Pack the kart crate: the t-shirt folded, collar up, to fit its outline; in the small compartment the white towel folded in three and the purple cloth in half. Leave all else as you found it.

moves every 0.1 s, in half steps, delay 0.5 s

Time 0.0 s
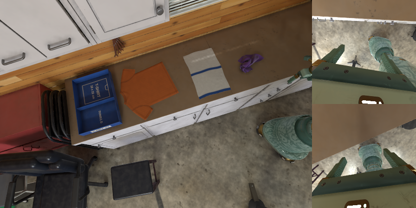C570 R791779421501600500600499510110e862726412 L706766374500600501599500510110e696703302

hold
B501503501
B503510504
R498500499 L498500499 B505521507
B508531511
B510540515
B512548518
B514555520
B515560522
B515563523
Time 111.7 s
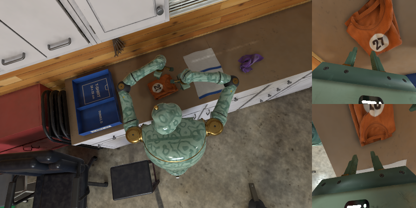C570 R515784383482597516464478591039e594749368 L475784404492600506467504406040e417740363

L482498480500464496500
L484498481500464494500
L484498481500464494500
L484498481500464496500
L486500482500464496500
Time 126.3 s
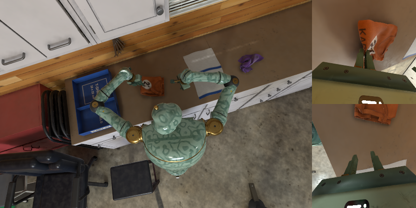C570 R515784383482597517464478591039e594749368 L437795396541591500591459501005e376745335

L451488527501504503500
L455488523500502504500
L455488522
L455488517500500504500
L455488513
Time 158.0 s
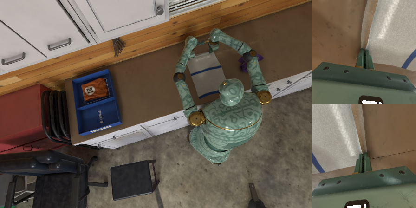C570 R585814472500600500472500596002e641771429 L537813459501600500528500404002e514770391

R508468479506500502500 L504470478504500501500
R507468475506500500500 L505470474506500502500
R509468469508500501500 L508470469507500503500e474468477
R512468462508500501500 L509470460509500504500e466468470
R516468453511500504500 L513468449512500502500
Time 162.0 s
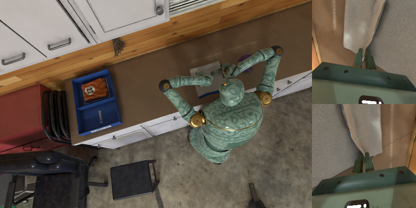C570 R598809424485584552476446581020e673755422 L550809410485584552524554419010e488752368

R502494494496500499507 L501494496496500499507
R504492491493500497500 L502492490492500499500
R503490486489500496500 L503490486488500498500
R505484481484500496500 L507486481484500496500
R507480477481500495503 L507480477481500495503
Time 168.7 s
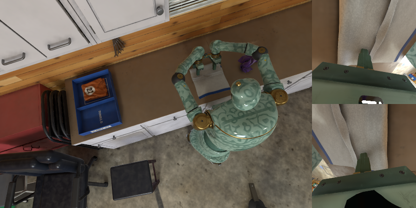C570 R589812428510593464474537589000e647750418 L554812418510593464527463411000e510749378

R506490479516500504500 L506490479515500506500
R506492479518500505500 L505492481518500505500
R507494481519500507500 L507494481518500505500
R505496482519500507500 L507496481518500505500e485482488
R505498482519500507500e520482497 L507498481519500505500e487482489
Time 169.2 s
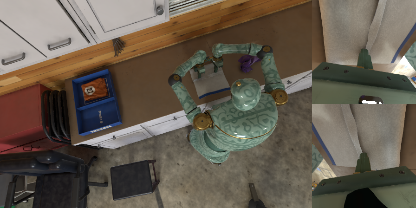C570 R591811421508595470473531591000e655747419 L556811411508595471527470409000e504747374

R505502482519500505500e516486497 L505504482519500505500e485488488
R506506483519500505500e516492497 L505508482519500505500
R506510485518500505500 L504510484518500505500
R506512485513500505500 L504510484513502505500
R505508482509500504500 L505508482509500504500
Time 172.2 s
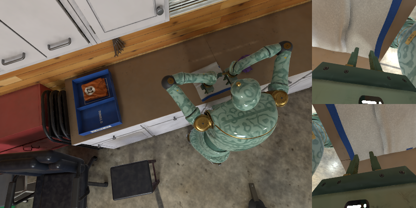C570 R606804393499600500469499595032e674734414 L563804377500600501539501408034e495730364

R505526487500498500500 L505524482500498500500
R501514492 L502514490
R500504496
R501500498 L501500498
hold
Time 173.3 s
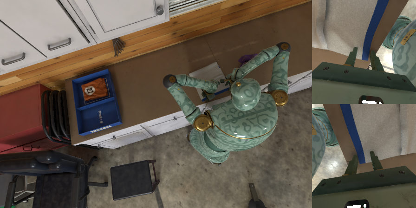C570 R610812386500600500467500594037e673738415 L565811368500600501543501410038e497732366

hold
hold
R500500500
hold
hold
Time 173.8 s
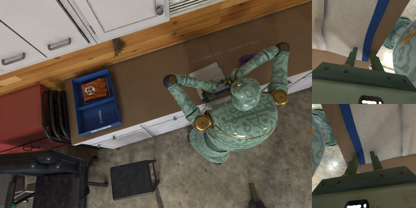C570 R610814386500600500467500594037e673740416 L565813368500600501543501410038e497733367

R500496500 L497496501
R500492500 L497494503
R499494502 L498496506
R499500504 L499500504
R499504502 L499504504
R500506500 L499506502
L500506500
R500502500 L501504498
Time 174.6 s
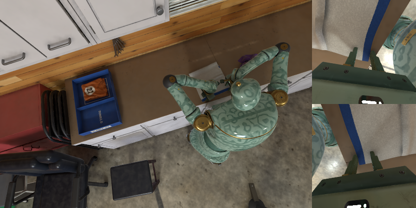C570 R610813386500600500467500594037e673739416 L564812368500600501543501410038e497733366

hold
hold
L500504500
R499500502500500500496 L499504502500500500496
R499500504 L499504504
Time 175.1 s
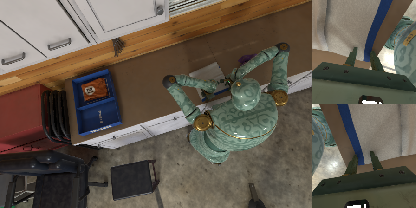C570 R610814387500600500467500594037e673740416 L564813369500600501543501410038e496733366

R498502506500500500492 L499502504500500500496
L497502503
R499500504500500500497 L497504503500500500497
R498500506 L496502505
R498500506502500501497 L498502506501500503496
R499500504
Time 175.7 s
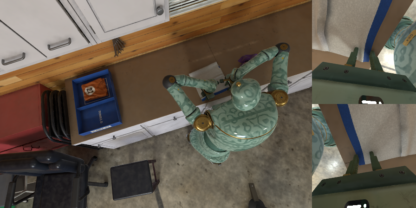C570 R610814387500600500467500594029e673740416 L564813369500600500543500410030e496734366

R499500504500500500497 L499504504500500500496
R499500504
R499502504500500500496 L496502505500500500497
R499500504
R499500504500500500497 L497504503502500501496
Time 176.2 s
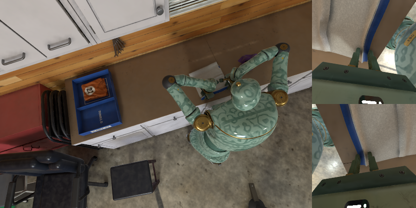C570 R609814388500600500467500594023e673740416 L563813370499600500543500410024e496734366

R499502504 L497504503
R499500504500500500493 L497502503500500500493
R498500506502500501493 L498502506500500500493
R499500504502500501495 L499502504
hold
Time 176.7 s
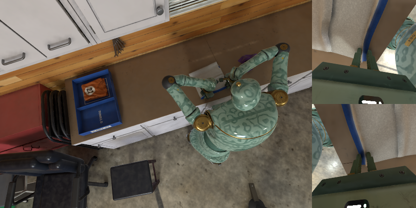C570 R609814390500600500467500594013e673740416 L563813371500600500543500410014e495734366

L498502499499500502495
R499498502
L500500500
hold
hold
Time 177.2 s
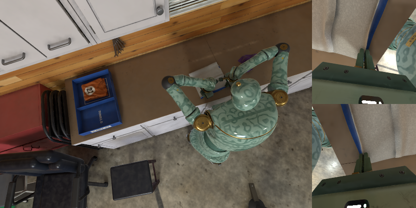C570 R608814390499600500467500594002e673740416 L562813372500600500543500410004e495734365

hold
hold
hold
L498502499
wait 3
R500490500498500499500 L500494500500500500500
R500478500 L499484502
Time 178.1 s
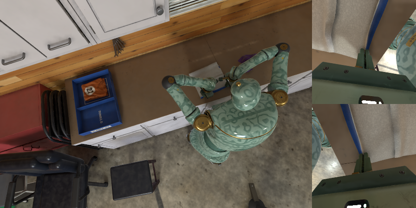C570 R608814391499600500467500594002e673740416 L562813372499600500543500410002e495734365

R499472504499500497500 L499476504498500499500
R497472507499500497500 L498472506
R496470511496500499500 L495472509496502499500
R495470513494500498500 L493474512494502498500
R494472517494498498500 L494474517494502498500
R491474522494498498500 L492474521494502498500
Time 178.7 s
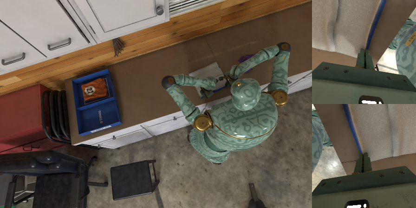C570 R608810391500600499467501594002e674738415 L562810373500600500543500410002e494732364

R488474532493498497500 L489474528493502497500
R485474539491498495500 L487474536491502496500
R482476549489496494500 L482476542489502496500
R480478552489496496500 L480480548489504496500
R479488554487496495500 L480488548487504495500
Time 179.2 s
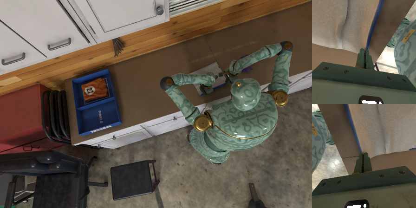C570 R606803395501600495466505594002e675734414 L561803377502600495542495409002e492730361

R480496552487498495500 L482496547487504495500
R480504552486498492500 L480504546485504494500
R481508550485496494500 L480508546485504494500
R482512549485496494500 L482512542486504492500
R484514543485498494500 L485514539486504492500
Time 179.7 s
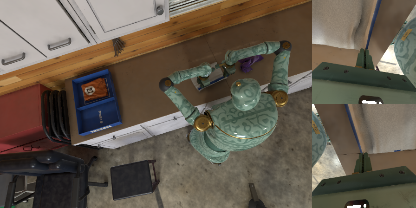C570 R602797408506599484463517592002e670734415 L556798388506599485538484409002e491731361

R487516536488498493500 L487516534487502495500
R489518530489498494500 L490516526489502496500
R491518524489498496500 L490518520489502496500
R492520521491498496500 L491520518491502496500
R493522519493498497500 L492522516491502496500
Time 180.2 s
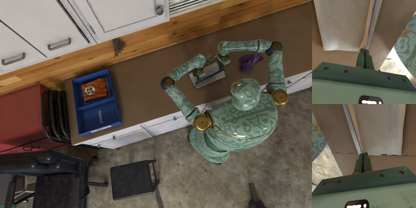C570 R597799421511595470462532587002e659739417 L552800399512595471534469411002e493738366

R496522516493500497500 L495522513493502497500
R496520511494500498500 L496522509494500498500
R499518508495500496500e482530502 L498520506496500499500
R499512504 L497512501
hold
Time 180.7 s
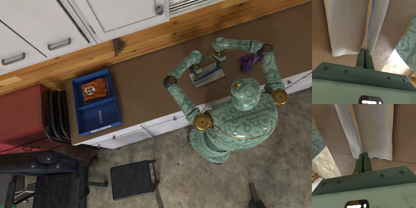C570 R594805428515591461462541583002e650744418 L549805406516591462530459414002e497743370

hold
hold
hold
R501500503 L499500502497500501500
R500500504502502501500 L498500506
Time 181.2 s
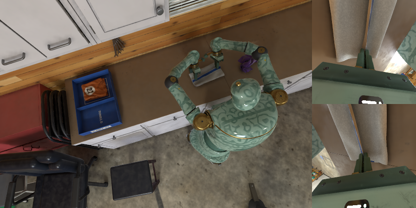C570 R593808430517589458463546581002e646749418 L549809407517589459530455416002e499746372

R498500506 L497500507499498502500
R498500506503502499500 L496500505
R499498502503500499500 L497500501
R500498500
hold
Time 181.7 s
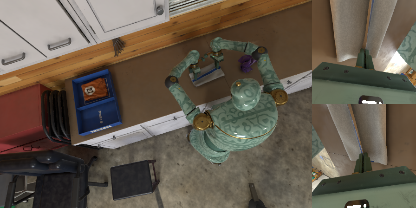C570 R593809430517589458463545582002e646749418 L548809408517589458530455416002e500747372

hold
R501500498500502500510 L500498500499498502510
R501500498502502501518 L500498500501496503518
R500500500502502501500 L500498500503496503500
R499498502504502500512 L500496500505496504512
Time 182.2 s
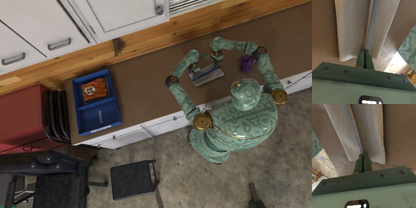C570 R593809431516590459464544582002e646749418 L548809409517589459531455416002e500747372

R499498502508502501500 L499496502511498506500
R499496504515500506512 L499494504516498508512
R498494506524500511500 L498494506524500509500
R497492507529500513508 L497494507530500511509
R497496507533500515500 L497498507532500512500
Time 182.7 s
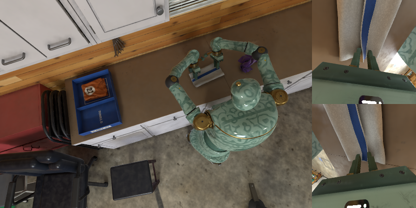C570 R593809431516591461465542584032e646749418 L548809409516590460534457416032e500746372

R497500507533500515508 L497500507532500512507
R496504505529500513500 L498504506530500511500
R497506503522500509500 L499506504524502509500
R499506502515500506500 L499506502515502506500
R499506502509500504500 L500506500507500503500
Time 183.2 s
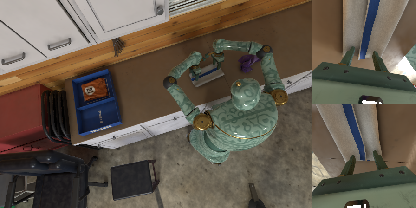C570 R592808433509597478463524590052e653748419 L547808411508597478538477410053e496743369

R500508500 L500508500504500501500
R500508500502500501500 L500508500504500501500
R500506500
L501502498
hold
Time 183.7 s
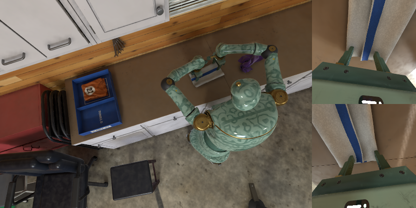C570 R591810434500600499462501592060e661748419 L547810412500600499538499408060e493742366

R501498498
R501498498502500501500
R501498498507500503500 L500498500506500502500
R500498500512500507500 L499498502513500505500
R500498500516500508500 L497498503516500508500
R500498500517500506500 L496498505516500508500
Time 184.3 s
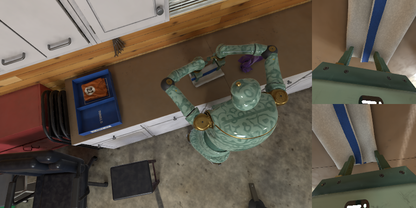C570 R591811434500600500462500592060e661749419 L547811412500600501538501408060e493742366

R500498500517500506500 L498496506517500506500
R498496499517500506500 L499496504517500506500
R500494500514500508500 L499494504517500506500
R499492502512500507500 L498494506513500505500
R499492504 L497492507507500503500
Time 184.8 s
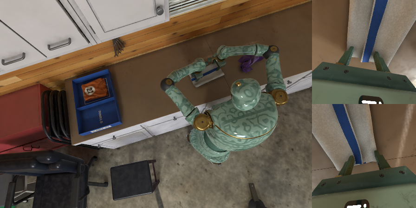C570 R591811434496599509462490592060e665749419 L546811413496599509538510408060e492741365

R498490506 L497490507
R497488507 L497488507
R497488507 L497488507
R497492507498500499500 L497490507498500499500
R496494509497500497500 L496494509496500499500
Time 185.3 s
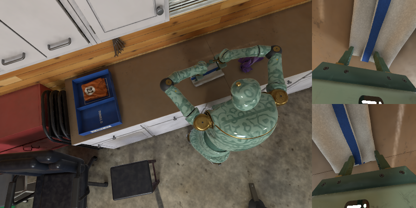C570 R591810435490597522463476590060e668749418 L546810414491597522537524410060e491740365

R496496511493500495500 L496496511493500497500
R494498511489500496500 L495498513489500496500
R493502512489500496500 L494502511487500495500
R494504511489500496500 L494506511489500494500
R496508511489500496500 L496508511489500494500
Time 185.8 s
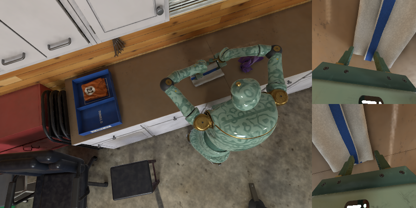C570 R590808437491597521463477590060e666748418 L545807417491597522537523410060e492739365

R496510511489500496500 L496510511489500496500
R495512513488500493500 L495510513487500495500
R495510513488500493500 L495512513487500495500
R493510512489500496500 L493510512489500496500
R495508513493500497500 L493506512493500497500
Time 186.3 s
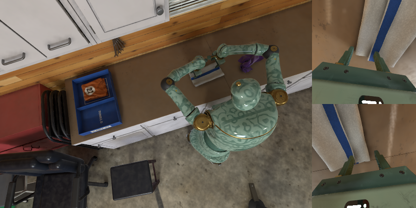C570 R589808440495599512462487592060e661749419 L543808420495599512538513408060e493742366

R495504513496500499500 L494504515
R494500515 L494502515
R492500514 L494500515
R495498513 L495498513
R496496511 L496496511
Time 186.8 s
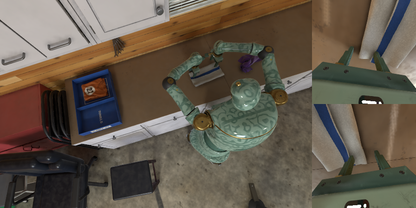C570 R587811444499600502462498592060e656750419 L542811423499600502538502408060e495744369

R496492511 L494494511
R495490509 L495490509
R495488507 L496488509
R499492504
hold
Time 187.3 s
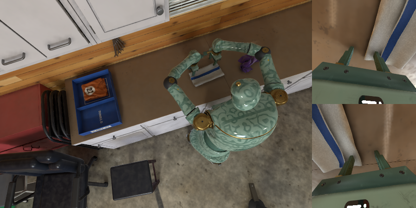C570 R586812448500600500462500593060e652752419 L540811427500600500538500408060e497746370

hold
hold
hold
hold
L501496498
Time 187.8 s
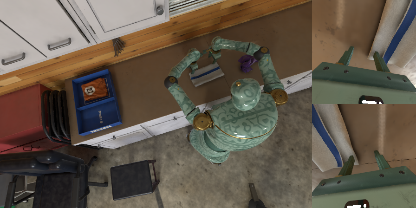C570 R585810450500600500462500592060e650751419 L539810430500600500538500408060e498745371

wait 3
R504488495504500501500 L508488497504500501500
R508476490506500502500 L518478492507500503500
R513468483509500504500 L526472488511500504500
R513470482511500504500 L530472488511500506500
R516472480513500505500 L533474487513500505500
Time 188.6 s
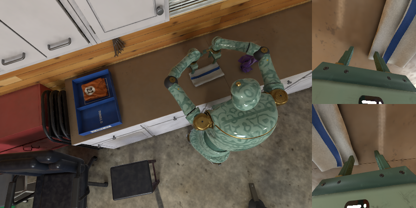C570 R585810450500600500462500592060e650751419 L539809429500600500538500408060e498745371

R517478479512500507500 L535478486513500505500
R518484475516500508500e542482497 L539486483515500506500
R520492471518500509500 L545492483517500506500
R523498468521500508500 L551500479519500507500e527472508
R524502464522500509500 L556502476521500508500e531472509
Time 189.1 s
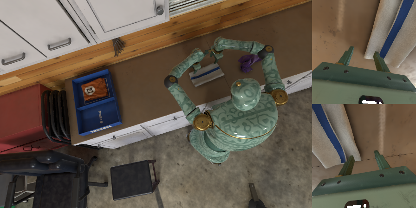C570 R587804447497600508462492592060e658747419 L545804427496600508538509408060e499740370

R523504462524500509500 L556506476521502508500
R520506465522500510500 L550508481519502507500
R514508475516500508500 L535510486515500506500
R508510484513500505500 L521510489511500504500
R504512491509500504500 L513512494507500503500
